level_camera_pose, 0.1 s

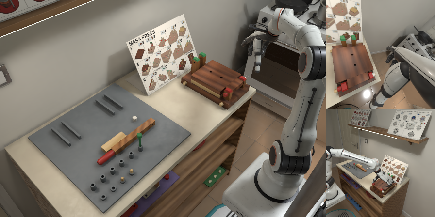R 436 867 1200, -14 97 -18, 1 18 98, 136, tips 11 -25 171, 38 203 138, 7 146 162, -19 127 155, -40 115 137. Base. Camera 1070, 0 71 71, 100 -1 0
R609717550486597482501518598136t500500500i500500500m500500500r500500500l500500500 B500500500

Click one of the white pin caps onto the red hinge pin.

R605717547491598483517519597136m500510499r499511500l498509500
